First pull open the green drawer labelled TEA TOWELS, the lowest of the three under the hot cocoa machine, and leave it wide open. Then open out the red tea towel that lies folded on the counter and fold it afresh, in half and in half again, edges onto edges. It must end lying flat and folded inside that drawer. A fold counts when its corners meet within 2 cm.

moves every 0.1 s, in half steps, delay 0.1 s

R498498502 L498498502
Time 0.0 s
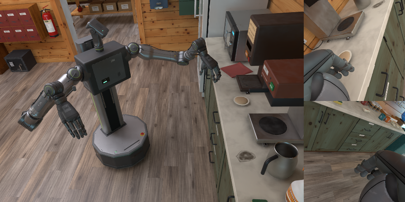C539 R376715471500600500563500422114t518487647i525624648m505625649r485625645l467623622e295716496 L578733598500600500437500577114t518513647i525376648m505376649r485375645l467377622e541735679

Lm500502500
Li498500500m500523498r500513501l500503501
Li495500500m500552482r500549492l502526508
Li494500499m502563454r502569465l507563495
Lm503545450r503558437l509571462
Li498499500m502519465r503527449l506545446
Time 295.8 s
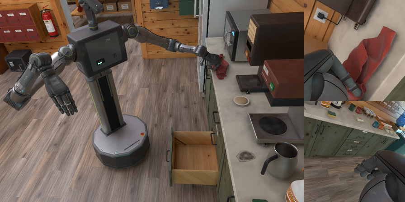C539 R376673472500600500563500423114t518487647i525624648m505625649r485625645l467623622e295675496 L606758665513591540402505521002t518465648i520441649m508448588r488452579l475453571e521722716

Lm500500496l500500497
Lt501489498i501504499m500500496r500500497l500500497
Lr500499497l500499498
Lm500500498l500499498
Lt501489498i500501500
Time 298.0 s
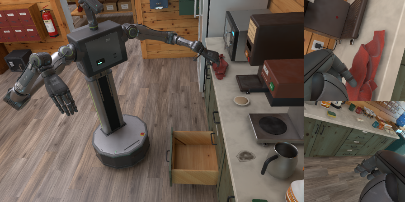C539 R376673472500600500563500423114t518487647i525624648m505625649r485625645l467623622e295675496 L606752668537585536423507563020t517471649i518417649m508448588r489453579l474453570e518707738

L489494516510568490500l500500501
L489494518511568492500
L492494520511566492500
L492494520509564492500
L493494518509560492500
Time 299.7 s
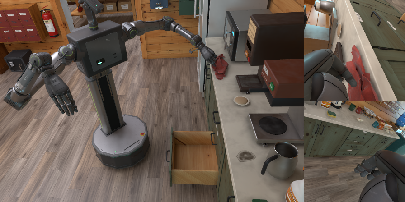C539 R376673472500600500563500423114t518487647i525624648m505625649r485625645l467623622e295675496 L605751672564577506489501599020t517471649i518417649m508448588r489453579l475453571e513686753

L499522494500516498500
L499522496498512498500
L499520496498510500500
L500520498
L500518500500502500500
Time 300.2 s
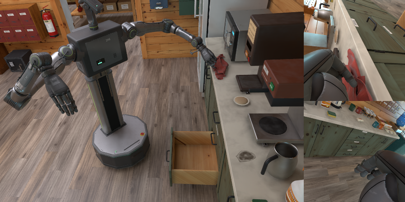C539 R376673472500600500563500423114t518487647i525624648m505625649r485625645l467623622e295675496 L605755670564577500498501600020t517471649i518417649m508448588r489453579l475453571e513692752

L502518500
L502518502
hold
hold
hold
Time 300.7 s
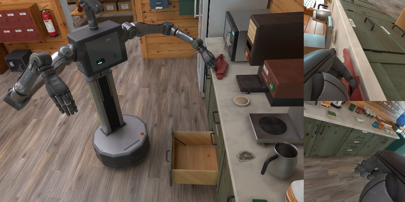C539 R376673472500600500563500423114t518487647i525624648m505625649r485625645l467623622e295675496 L606759670564577500499501600020t517471649i518417649m508448588r489453579l475453571e512696751

hold
Lt501500499
hold
Lt502500499
hold
Lt500500501i500503500
L497500505t500497501i500506500
L497500507
L498500509t501495500i501507500
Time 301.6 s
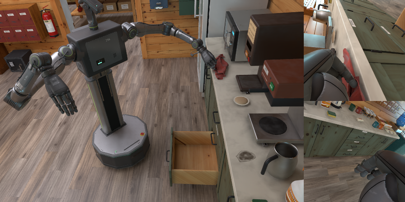C539 R376673472500600500563500423114t518487647i525624648m505625649r485625645l467623622e295675496 L606759670564576500499501600018t517470648i517420650m508448588r489453579l475453571e512696751

L498500511t501494500i501507500
L498502511t501494500i501507500
L498502511t500495500i501508500
L498502511t500494499i501509499
L498502513t500494500i501510499
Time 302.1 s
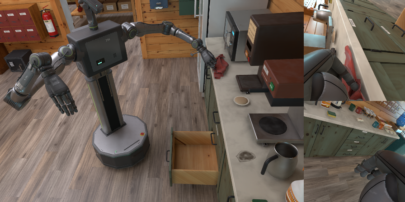C539 R376673472500600500563500423114t518487647i525624648m505625649r485625645l467623622e295675496 L606759671565576500499502600007t518463648i518427651m508448588r489453579l475453571e512695751

L498502513t500495500i501510499
L501502514t500496500i501508499
L501502514t500495500i501509498
L500502512t500495500i501508498
L498502513t500495500
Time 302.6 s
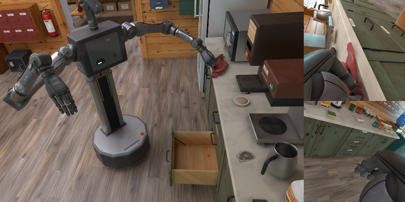C539 R376673472500600500563500423114t518487647i525624648m505625649r485625645l467623622e295675496 L606758673564576500499502600000t518455648i519437650m508448588r489453579l475453571e512693752

L498502513t500493499i500502499
Lt500492499
Lt500493498i501508498r500500499
Lt501489496i502515495m500500497r500500497l500500497
Lt502485494i504520493m500500496r500500496l501500497
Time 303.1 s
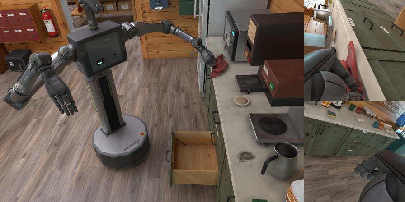C539 R376673472500600500563500423114t518487647i525624648m505625649r485625645l467623622e295675496 L606758674565576500499502600000t517452649i519434651m508448588r489453579l475453571e511692753

Lr500500496l501499497
Lm500500496r500500496l501499497
Lm500500496
Lm500500496r500500497l500500497
Lm500500496r500499497l500500497
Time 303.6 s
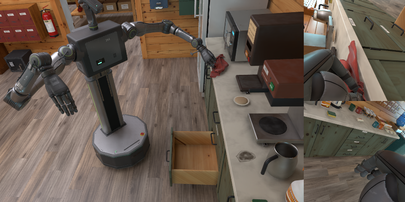C539 R376673472500600500563500423114t518487647i525624648m505625649r485625645l467623622e295675496 L606758674565576500499502600000t519453649i521436650m508448581r489453573l475452566e512692753

Lm500500496r500499497
Lr499499497l500499497
Lm500499497r499499497
L497504505
L499490504m500499498r500498499l500499499
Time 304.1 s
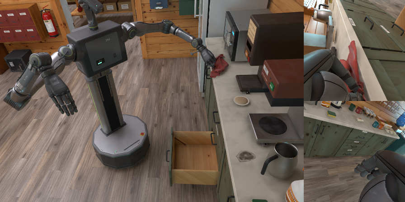C539 R376673472500600500563500423114t518487647i525624648m505625649r485625645l467623622e295675496 L606758674565576500499502600000t519453649i521436650m508448576r488452568l474451562e512692753

L499474504r500498499
L501458504
L502444502502498500500r499499499
L504438499501492496500
L506436499503486493500
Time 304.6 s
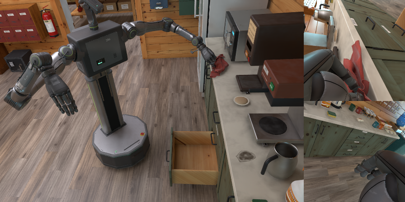C539 R376673472500600500563500423114t518487647i525624648m505625649r485625645l467623622e295675496 L606753675564577500498501600000t520453649i522436650m508447574r488449567l474450561e513684754

L510438498502482491500
L511440496502478491500
L513440495502476489500
L518436497504470487500
L520432496503468485500
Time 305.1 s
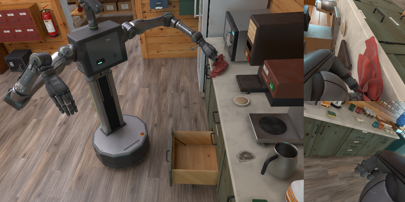C539 R376673472500600500563500423114t518487647i525624648m505625649r485625645l467623622e295675496 L609742675567574509487500599000t520453649i522436650m508447574r488449567l474450561e515675753

L520432496503468485500
L516440497501472485500
L510458498
hold
hold
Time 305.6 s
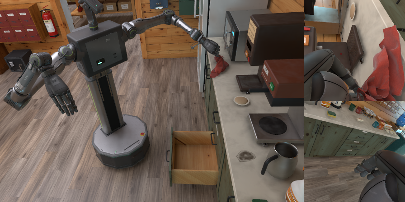C539 R376673472500600500563500423114t518487647i525624648m505625649r485625645l467623622e295675496 L613731675570567524468500595000t520453649i522436650m508447574r488449567l474450561e517670751

hold
hold
hold
hold
hold
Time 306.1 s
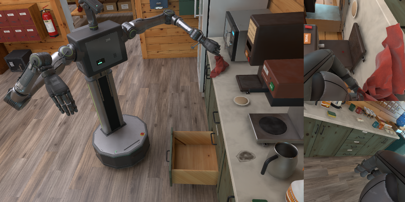C539 R376673472500600500563500423114t518487647i525624648m505625649r485625645l467623622e295675496 L613730675570567524467500594000t520453649i522436650m508447574r488449567l474450561e517670751

hold
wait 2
L502478502500496498500
L507458503502492498500
L513438502501488496500
L515428503501486496500
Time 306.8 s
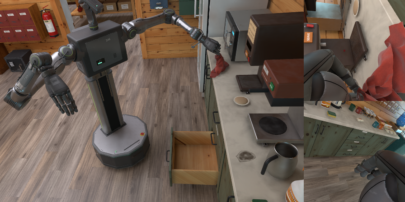C539 R376673472500600500563500423114t518487647i525624648m505625649r485625645l467623622e295675496 L614726675570566527464500593000t520453649i522436650m508447574r488449567l474450561e518667750

L517424503503486495500
L519422504503486493500
L520422506503486493500
L519424504503486493500
L517430505503486495500
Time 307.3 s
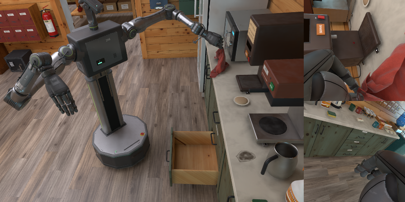C539 R376673472500600500563500423114t518487647i525624648m505625649r485625645l467623622e295675496 L618713675570564534457500590000t520453649i522436650m508447574r488449567l474450561e520659748

L513440504501488496500
L507456505
hold
hold
L496494503
